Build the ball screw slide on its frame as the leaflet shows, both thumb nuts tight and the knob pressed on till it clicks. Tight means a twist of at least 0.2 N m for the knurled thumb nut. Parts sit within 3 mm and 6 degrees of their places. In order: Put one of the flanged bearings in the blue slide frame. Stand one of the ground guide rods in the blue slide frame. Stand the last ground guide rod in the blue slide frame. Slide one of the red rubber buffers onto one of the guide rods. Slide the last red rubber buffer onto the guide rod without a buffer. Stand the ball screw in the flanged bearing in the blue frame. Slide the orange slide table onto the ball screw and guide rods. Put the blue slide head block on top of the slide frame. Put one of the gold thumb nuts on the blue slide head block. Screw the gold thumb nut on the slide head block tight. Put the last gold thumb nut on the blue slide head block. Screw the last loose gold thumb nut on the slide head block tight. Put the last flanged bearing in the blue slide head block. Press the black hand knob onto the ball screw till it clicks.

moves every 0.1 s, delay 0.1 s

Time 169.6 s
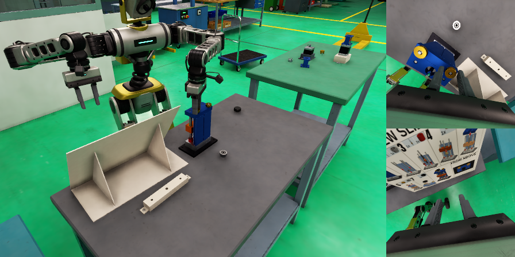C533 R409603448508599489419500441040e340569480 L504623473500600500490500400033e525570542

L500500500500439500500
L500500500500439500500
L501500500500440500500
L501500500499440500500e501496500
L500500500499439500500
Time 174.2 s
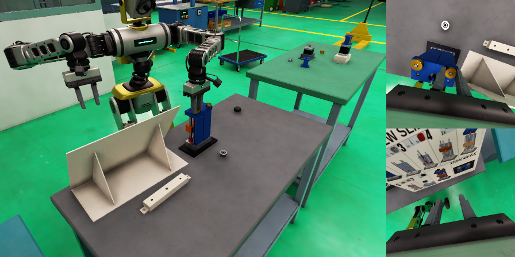C533 R409603448508599489419500441040e340569480 L504624473499600500419500441024e525570542

L500500500500560500500
L499500500500556500500
L499500500500536500500
L499500500500514500500
hold
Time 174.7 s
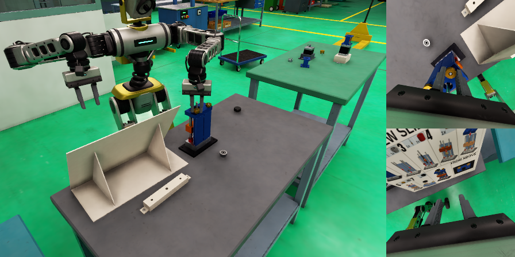C533 R409603448508599489419500441040e340569480 L504624473500600501401500513024e525571541

hold
L500500500500492500515
L500500500500482500509
L500500500500464500500
L500500500500448500500
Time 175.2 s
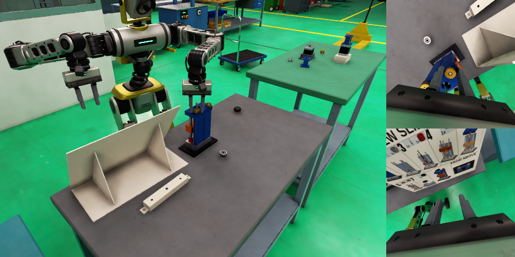C533 R409603448508599489419500441040e340569480 L504624473500600500401500485033e525571541

L500500500500441500500
L501500500500440500500
L501500500500440500500
L500500500500439500500
L500500500500439500500
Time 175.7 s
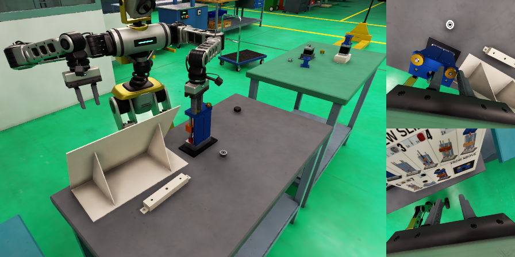C533 R409603448508599489419500441040e340569480 L504624473499600500468500405033e525570542

L500499500500439500500
L500499500500440500500
L500500500500440500500
L500500499500439500500e500495501
L500500499500439500500
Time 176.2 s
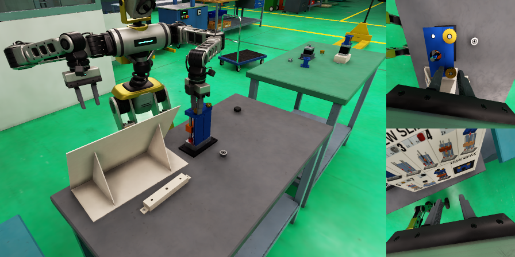C533 R409603448508599489419500441040e340569480 L504624473500600500571500430033e525569542

L500500500500440500500
L500501501500440500500
L500500500500439500500
L500500500500439500500
L500500500500440500500
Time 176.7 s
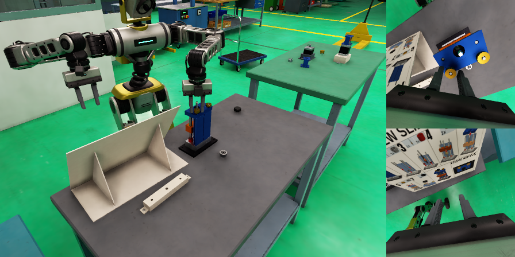C533 R409603448508599489419500441040e340569480 L504624473500600500594500534033e525568542

L500500500500440500500
L500500499500439500500
L500500499500439500500
L500500500500440500500
L500500500500440500500
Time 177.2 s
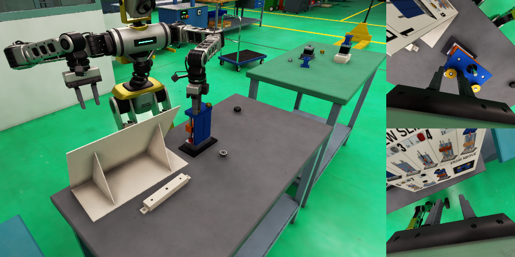C533 R409603448508599489419500441040e340569480 L504624473500600500511500599033e525567542

L500500500500439500500
L500500500500443500500
L500500500500464500500
hold
L500500500500498500500
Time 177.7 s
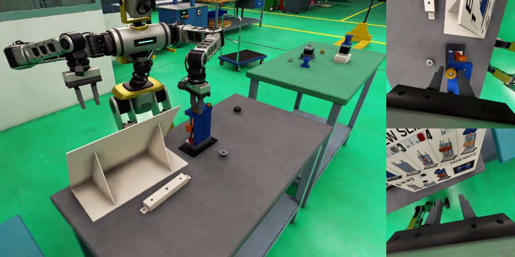C533 R409603448508599489419500441040e340569480 L504624472500600500439500579033e524567542

hold
hold
L500500501500508500479
L500500501500518500500
L500500500501534500500
L501500500501548500500
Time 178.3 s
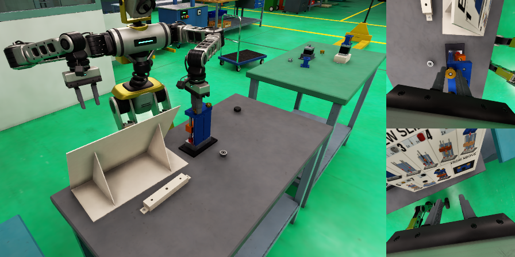C533 R409603448508599489419500441040e340569480 L504624473500600500455500589024e524567542

L501500500500555500500
L501500499500556500500
L501500499500556500500
L501500499500556500500
L501500499500556500500
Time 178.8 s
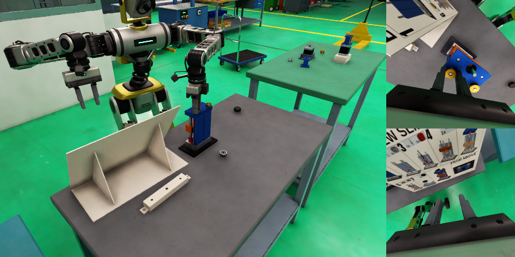C533 R409603448508599489419500441040e340569480 L504624473501600500551500586024e525568542

L500500499500555500500
L500500499500555500500
L500500499500556500500
L500500499500557500500
L500500499500556500500
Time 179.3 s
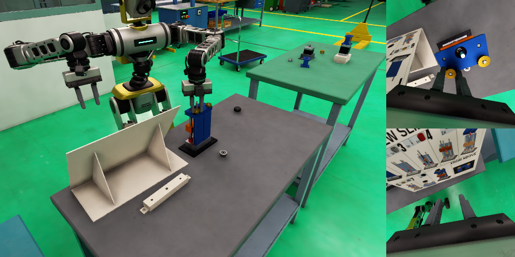C533 R409603448508599489419500441040e340569480 L504624473500600500600500501024e525569542

L500500499500556500500
L499500499500556500500
L499500499500556500500
L499500499500556500500
L499500499500556500500
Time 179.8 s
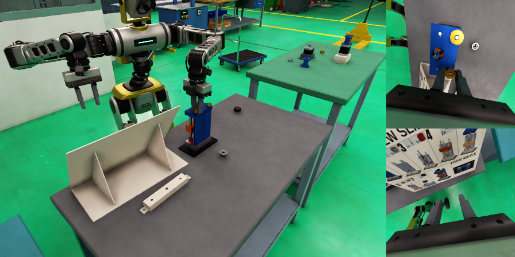C533 R409603448508599489419500441040e340569480 L504624473500600500552500415024e525570542

L499500499500556500500
L499500500500556500500
L499500500500556500500
L499500500500556500500
L499500500500556500500
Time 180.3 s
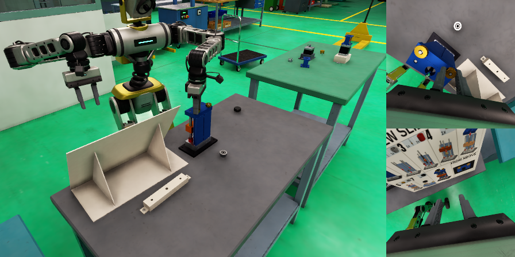C533 R409603448508599489419500441040e340569480 L504624473500600500454500411024e525570542

L499500500500556500500
L499501500500556500500
L499500500500557500500
L499500501500553500500
L499500501500533500500
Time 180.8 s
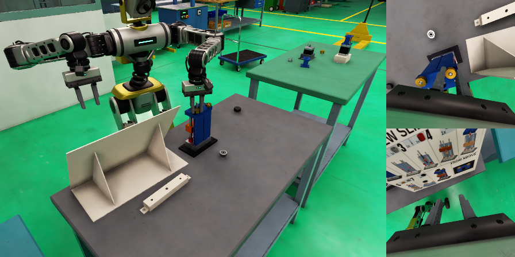C533 R409603448508599489419500441040e340569480 L504624473500600500400500494024e525571542

L500500501500512500500
hold
hold
L500500501500492500515
L499501501500481500509
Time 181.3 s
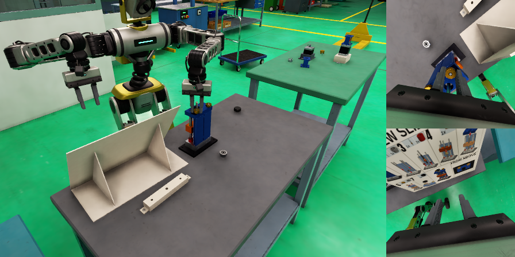C533 R409603448508599489419500441040e340569480 L504624473500600500401500513024e525571542

L500501501500463500500
L501500500500448500500
L501499499500441500500
L501499499500440500500
L500500500500440500500
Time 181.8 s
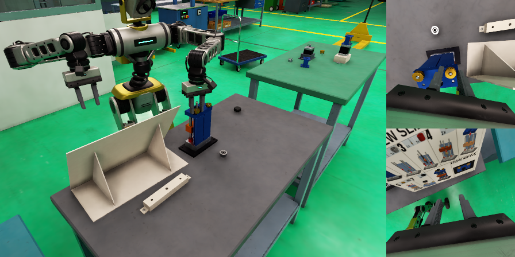C533 R409603448508599489419500441040e340569480 L504624473500600500423500437033e525571542

L500500500500439500500
L500500500500439500500
L500500500500439500500
L499500500500440500500
L500500500499440500500e501494501
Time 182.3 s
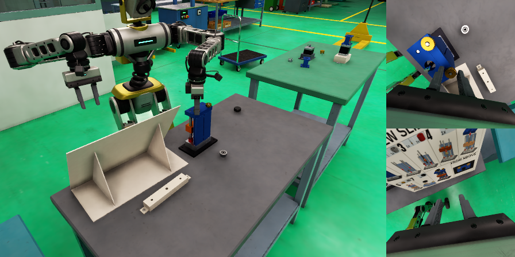C533 R409603448508599489419500441040e340569480 L504624473500600500523500403033e525570542

L500500500499439500500
L500499500500439500500
L500499500500440501500
L500500500500440500500
L500500501500439500500
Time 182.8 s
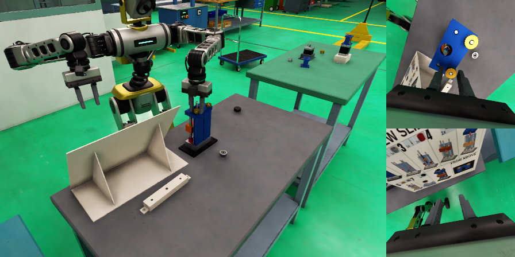C533 R409603448508599489419500441040e340569480 L504624473500600500597500478033e525568542

L500500500500439500500
L500500500500440500500
L499500500500440500500
L500500500500439500500
L500500500500439500500
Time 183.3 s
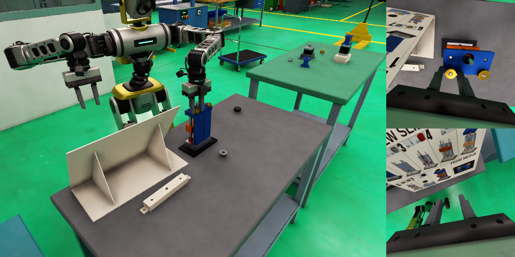C533 R409603448508599489419500441040e340570480 L503624473500600500563500578033e525568542

L500500500500440500500
L500500500500440500500
L501500500500439500500
L501500500500443500500
L500500500500464500500
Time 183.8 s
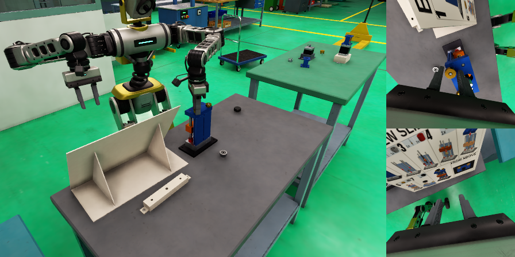C533 R409603448508599489419500441040e340570480 L504624473500600500458500591033e525567542

hold
hold
L500500500500500500500
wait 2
L500500500500508500480
L501500500500519500500
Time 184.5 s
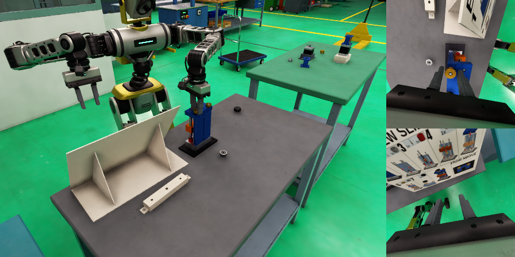C533 R409603448508599489419500441040e340570480 L504624473500600500441500580033e525566542

L501500500500536500500
L501500500500551500500
L500500500500559500500
L500500500500560499500
L500500500500560499500
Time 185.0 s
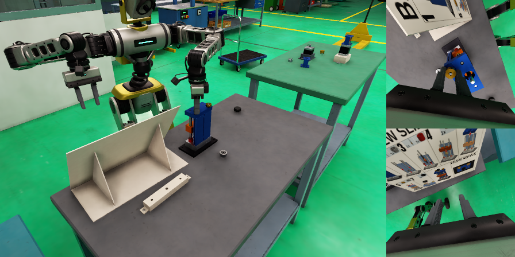C533 R409603448508599489419500441040e340570480 L504624473500600500518500598024e525568542

L500501500500561500500
L500500500500561500500
L500500500500561500500
L500500500500561500500
L500500500500560500500
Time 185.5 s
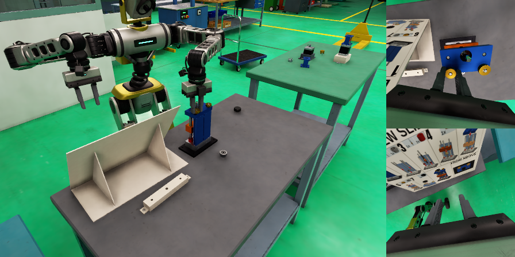C533 R409603448508599489419500441040e340570480 L504624473500600499596500527023e526569542

L500501499500560499500
L499501499500561499500
L499501500500561500500
L499501500500561500500
L500501500500561500500
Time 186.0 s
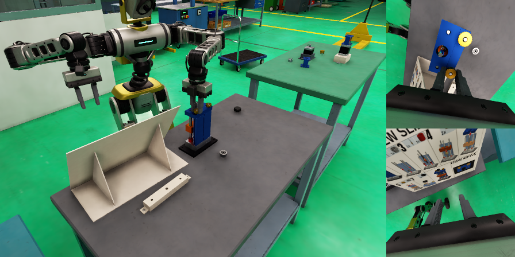C533 R409603448508599489419500441040e340569480 L504624473500600499567500426023e526570542

L500500500500561500500
L500500500500560500500
L500500500500560500500
L500500500500561499500
L500501500500561499500
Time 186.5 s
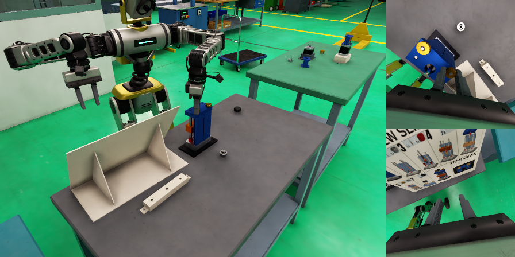C533 R409603448508599489419500441040e340570480 L504624473499600500463500407023e525570542

L500501500500561500500
L499501500500561500500
L500501500500560500500
L500501500500556500500
L500501500501536500500
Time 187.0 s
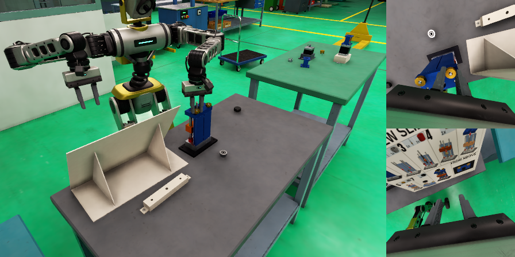C533 R409603448508599489419500441040e340570480 L504624473500600500400500492023e525571542

L500501500501514500500
hold
hold
L500501500500492500514
L500501500500481500510
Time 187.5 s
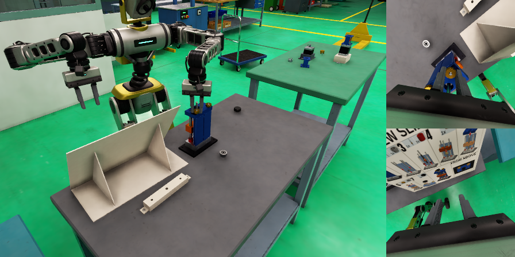C533 R409603448508599489419500441040e340570480 L504624473500600501401500513023e525571541

L500500500500464500500
L500499500500449500500
L500499500500441500500
L500500500500439500500
L500500500500439500500
